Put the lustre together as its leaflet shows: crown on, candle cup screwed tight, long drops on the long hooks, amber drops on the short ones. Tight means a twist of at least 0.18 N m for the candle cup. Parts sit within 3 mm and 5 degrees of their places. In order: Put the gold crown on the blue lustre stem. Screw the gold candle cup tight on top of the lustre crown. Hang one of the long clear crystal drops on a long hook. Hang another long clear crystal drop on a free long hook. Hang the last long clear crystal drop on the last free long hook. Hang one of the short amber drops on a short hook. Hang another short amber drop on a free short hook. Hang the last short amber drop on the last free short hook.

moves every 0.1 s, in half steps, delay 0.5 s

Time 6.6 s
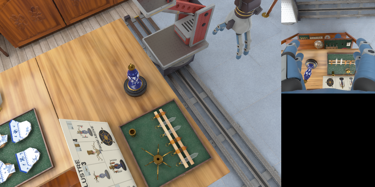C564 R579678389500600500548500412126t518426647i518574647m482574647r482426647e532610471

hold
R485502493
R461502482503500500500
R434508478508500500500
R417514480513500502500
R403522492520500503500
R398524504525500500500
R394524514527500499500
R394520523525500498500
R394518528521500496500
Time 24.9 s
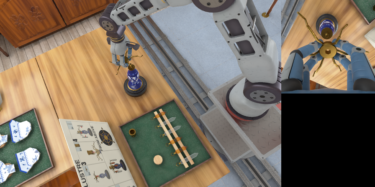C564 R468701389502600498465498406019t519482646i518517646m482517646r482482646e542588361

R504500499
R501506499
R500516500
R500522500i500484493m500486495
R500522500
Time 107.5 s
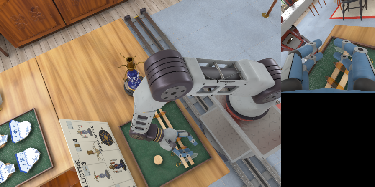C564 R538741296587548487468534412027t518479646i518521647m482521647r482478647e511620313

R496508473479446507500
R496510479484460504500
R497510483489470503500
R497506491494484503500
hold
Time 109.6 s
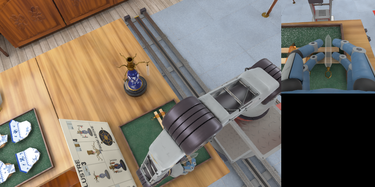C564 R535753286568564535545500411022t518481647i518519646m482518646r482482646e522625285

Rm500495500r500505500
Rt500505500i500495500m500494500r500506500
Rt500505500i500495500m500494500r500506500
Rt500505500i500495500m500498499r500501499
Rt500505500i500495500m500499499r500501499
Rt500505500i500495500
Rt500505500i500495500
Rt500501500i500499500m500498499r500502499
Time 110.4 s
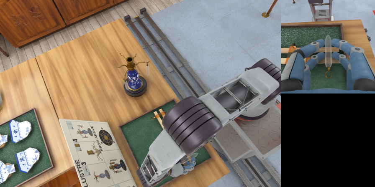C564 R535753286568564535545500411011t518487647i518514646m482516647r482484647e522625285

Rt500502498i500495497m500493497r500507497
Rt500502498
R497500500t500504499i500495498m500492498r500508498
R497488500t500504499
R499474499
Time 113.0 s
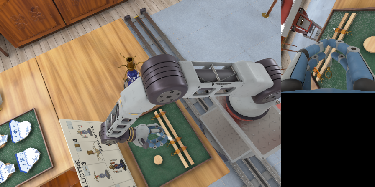C564 R503737312584555501457566438000t518494646i518507646m482515647r482486647e505627321

R413488574545552498500
R414488575545552498500
R418490579547554499500
R422492584547556499500
R427488588547558499500
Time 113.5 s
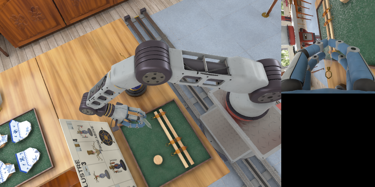C564 R480734330581556483443582498000t518494646i518507646m482515647r482486647e500636340

R431488592547562496500
R442486598547566494500
R455486603547568494500
R469482608545568492500
R479482610543570489500
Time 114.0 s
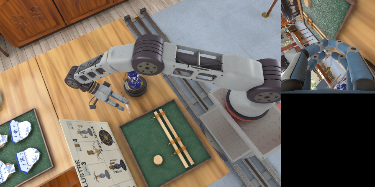C564 R458731351570565470458571556000t518494646i518507646m482515647r482486647e497648356

R490480613540572486500
R503478612537572484500
R514476609533570482500
R523476601530566482500
R527476588524558482500
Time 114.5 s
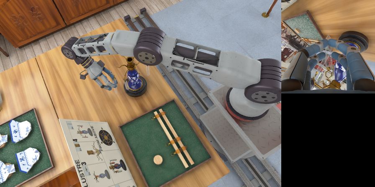C564 R447727377553575460509542590000t518494646i518507646m482515647r482486647e500656373

R529478573520548483500
R525482551513534487500
R522486531509524492500
R514494514
R506496506503504497500
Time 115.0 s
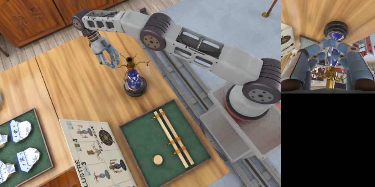C564 R450721404539580454565511575000t518494646i518507646m482515647r482486647e507654389

hold
hold
R506502492
R512504483
R514506480
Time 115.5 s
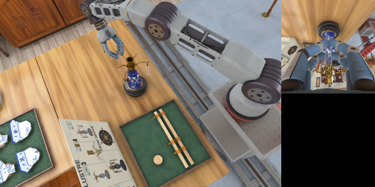C564 R455718412536580453579501561000t518494646i518507646m482515647r482486647e511649393

R513510482
R512512483
R512514486
R510516490
R506516494
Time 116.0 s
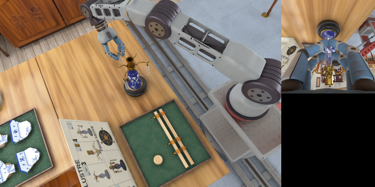C564 R456719409536580453579501562000t518494646i518507646m482515647r482486647e512644392

R501510496
hold
hold
hold
Rt500501499i500497499m500494498r500506498
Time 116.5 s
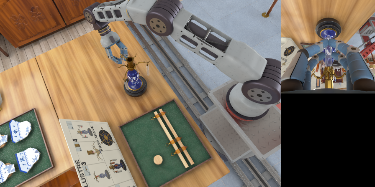C564 R459723406536580453579501562000t518494646i518507646m482515647r482486647e512640390

Rt500495500i500504500m500499499r500501499
Rt500487500i500511500m500504499r500495499
Rt500486500i500514500m500506499r500493499
Rr500493500
Rr500496500
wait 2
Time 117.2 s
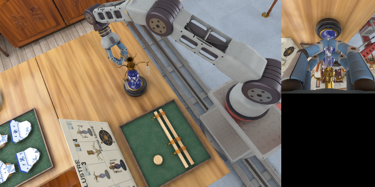C564 R459724406536580453579501562001t518491646i518508646m482516647r482485647e512640390

hold
hold
R496498507
R486496520
R476496527499494504500
R467496526496486510500
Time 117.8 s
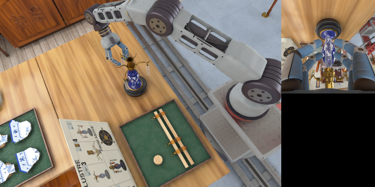C564 R459724406536580453579501562026t518479646i518521646m482522646r482478646e512640390

R462498512491468520500
R459504487485446528500
R460508458480430534500
R463512439474420536500
R469514422468416534500
R476518406466414528500
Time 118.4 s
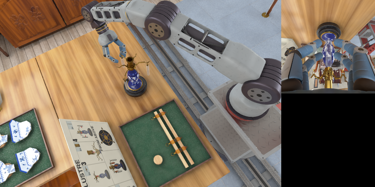C564 R454723411536581454574505567026t518479646i518521646m482522646r482478646e510652392

R486522397463416522500
R499518392463422516500
R511518391462426512500
R526516391460430508500
R538516396459432504500
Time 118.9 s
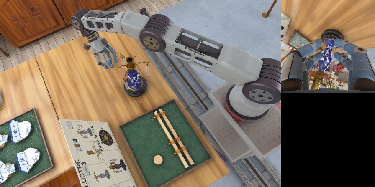C564 R444725397540583460513538592026t518479646i518521646m482522646r482478646e503657381

R549514402459432501500
R562516412459432501500
R575516422456428501500
R583516436453426504500
R584520449453422504500
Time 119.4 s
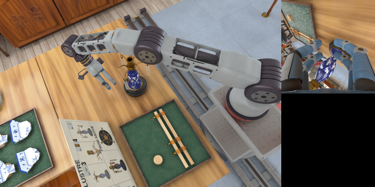C564 R447730370556576466452563561026t518479646i518521646m482522646r482478646e498652365

R583518464450422504500
R580518473450422504500
R577516481452422502500
R574516484450422501500
R569516488451422498500
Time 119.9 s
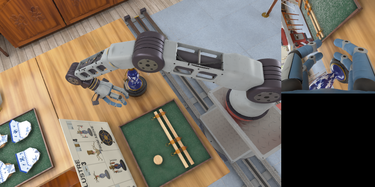C564 R466734350572566480432573494026t518479646i518521646m482522646r482478646e499640351

R567514491451422495500
R562514490451422492500
R561514491452424488500
R557512489456430487500
R550510491462440487500
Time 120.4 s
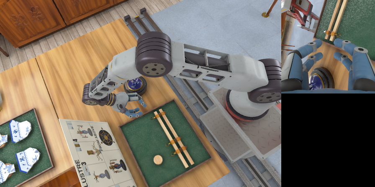C564 R486739345577564505461553425026t518479646i518521646m482522646r482478646e503628340

R540510492469452488500
R530512493477464491500
R517510495487478493500
R509504497494490497500
hold
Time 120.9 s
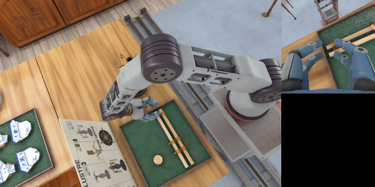C564 R502742343572564527523515404026t518479646i518521646m482522646r482478646e507621330

hold
hold
R500514500500502500500t500502500i500498500m500498500r500502500
R500526500500504500500t500504499i500494499m500494499r500506499
R501532501t500501500i500499500m500500501r500500501
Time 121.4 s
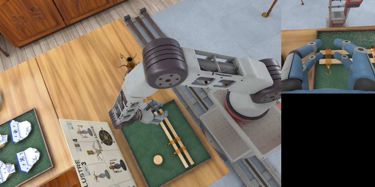C564 R507744342568564534545500411026t518479646i518521646m482522646r482478646e508620326

R501530501t500501500i500498500m500498500r500501500
R500524500t500499501i500501501m500501501r500499501
R500518500
R500510500
R500506500
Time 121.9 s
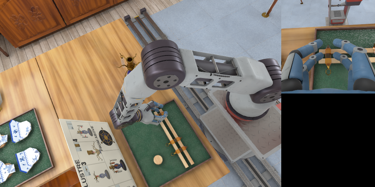C564 R507749342569565533544500410020t518482646i518518646m482518646r482482646e506624327

hold
hold
Rt500504500i500496500m500496500r500504500
Rt500505500i500494500m500495500r500505500
Rt500505500m500495500r500505500
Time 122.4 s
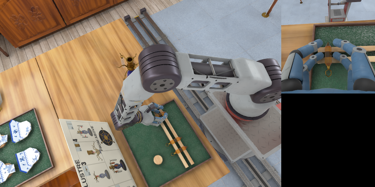C564 R507753342569565533544500410022t518480647i518519647m482519647r482481647e505627326

Rt500505500i500494500m500494500r500506500
Rt500505500i500494500m500494500r500506500
Rt500505500i500494500m500496499r500502499
Rt500505500i500494500m500498499
Rt500505500i500495500
Rt500501500i500498499m500495499r500504499
Rt500502498i500495497m500491497r500508497
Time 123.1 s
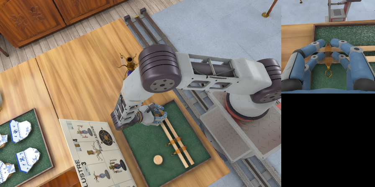C564 R507753342569565533544500410009t518487647i518512647m482516648r482484648e505627327

R497494500t500502498
R497482500m500492497
R499470499r500507498
R501462499
R501468499
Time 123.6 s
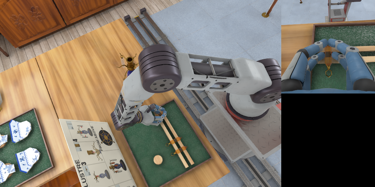C564 R507753342569565533544500410000t518492647i518507647m482515648r482484647e505627327

hold
hold
hold
hold
R496490507507506513500
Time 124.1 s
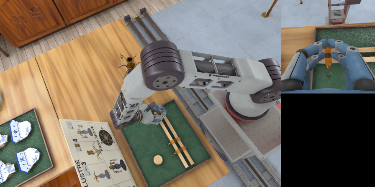C564 R507746342569565533544500410000t518492646i518505646m482514647r482485647e508621327

R493480513514514528500
R490474518521522544500
R487478518525526551500
R487474524526532558500
R486472525527536563500
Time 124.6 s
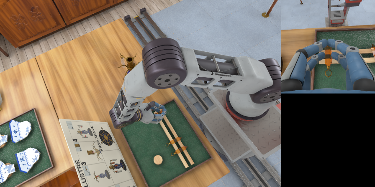C564 R507745342567566533542502409000t518492646i518505646m482514647r482485647e508620327

R485466528526538564500
R484466527522538563500
R483462531517538564500
R478462532515538567500
R478460535512538564500
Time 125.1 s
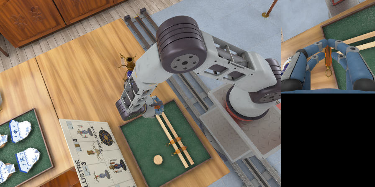C564 R503739348541584536510535407000t518492646i518505646m482514647r482485647e521602330

R480462534508538562500
R483462531505538559500
R485462528502538557500
R486466525501534552500
R486470522498530547500
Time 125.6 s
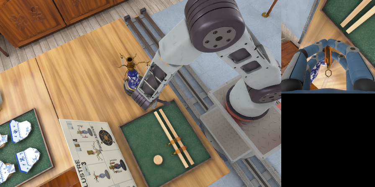C564 R497730356503591542457539419000t518492646i518505646m482514647r482485647e537588333

R486476520499524537500
R487480518500518525500
R490488513500510517500
R496494507
hold
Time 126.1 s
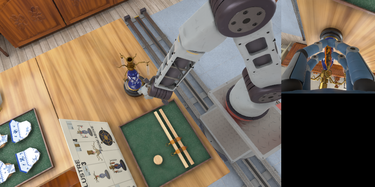C564 R492721363474585547422510439000t518492646i518505646m482514647r482485647e547581336

hold
R499500501
R494502508
R488506514
R487508518
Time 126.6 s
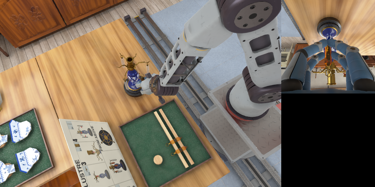C564 R490718366467581549416499445000t518492646i518505646m482514647r482485647e549581337

R486508517
R486512517
R488516514
R493518510
R496514507
R497510503
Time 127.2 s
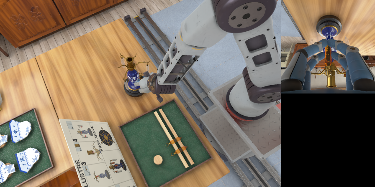C564 R487719370467581549416499445000t518492646i518505646m482514647r482485647e546582339

hold
hold
hold
hold
Rt500498499i500501499m500496498r500504498
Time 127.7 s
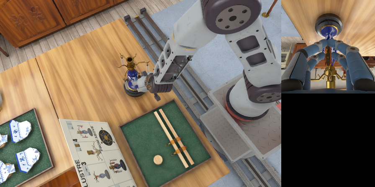C564 R485723372467581549416499445000t518492646i518505646m482514647r482485647e542585340

Rt500492500i500510500m500502499r500498499
Rt500487501i500515501m500506500r500494500
Ri500514501m500507500r500494500
hold
Rm500502500r500498500
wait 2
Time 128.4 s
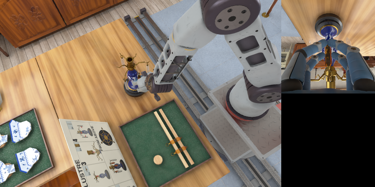C564 R485723372467581549416499445006t518488646i518510646m482516647r482484646e542585340

hold
R501500499
R509498489
R520496475
R530496462502496493500
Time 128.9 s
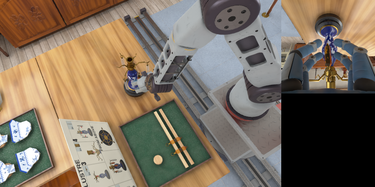C564 R485723372467581549416499445026t518479647i518521646m482521647r482479647e542585340

R535502452500490483500
R535516441500478466500
R538526433501466452500
R536534428501460443500
R535534430499462442500
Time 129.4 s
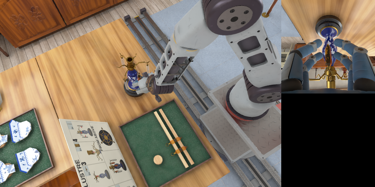C564 R488722368468581549416500445026t518479647i518521646m482521647r482479647e544583338

R536534426497462439500
R544532421494462436500
R546532416488462433500
R548532414484462432500
R546532416481462432500
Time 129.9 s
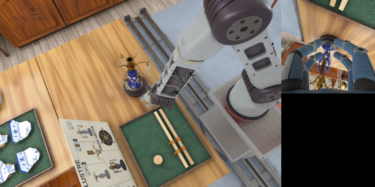C564 R498728352487589544438527427026t518479647i518521646m482521647r482479647e541586329

R545532420478460432500
R541530424474460433500
R538526430473462435500
R533522440474466439500
R528518451477474447500
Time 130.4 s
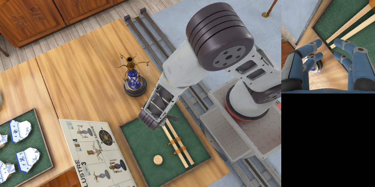C564 R510736331524589539487542410026t518479647i518521646m482521647r482479647e532595317

R520516464481482460500
R513516473485488470500
R507512485492492480500
R503506494
hold
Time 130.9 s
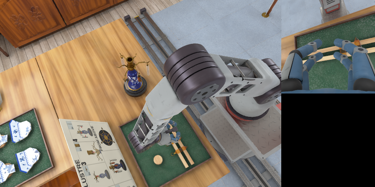C564 R521742313558574535536516408026t518479647i518521646m482521647r482479647e520611306

hold
hold
R500514500t500502500i500499500m500498500r500501500
R499526499t500505498i500494498m500493498r500506498
R499534499t500501500i500499500m500498500r500501500
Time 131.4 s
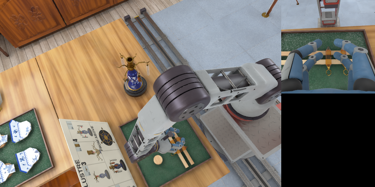C564 R524744308568564534545500411026t518479647i518521646m482521647r482479647e517618303

R499530499i500499500r500501500
R500524500i500501501r500499501
R500518500
R499510501m500501500
R500506500
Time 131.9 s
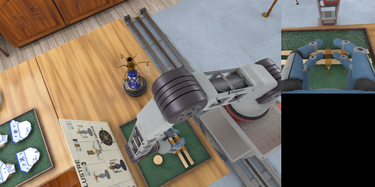C564 R524749308569564534545500411020t518482646i518518645m482517646r482482646e515621302

hold
hold
hold
Rt500504500i500497500m500497500r500503500
Rt500506500i500495500m500495500r500505500
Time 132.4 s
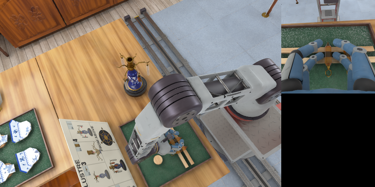C564 R524753308568564534545500411023t518481647i518519646m482519646r482481647e513624301

Rt500506500
Rt500506500i500495500m500495500r500505500
Rt500506500i500495500m500494500r500506500
Rt500506499i500495500m500499499r500501499
Rt500506500i500495500m500499499r500501499
Rt500505500i500495500
Rt500503500i500495500
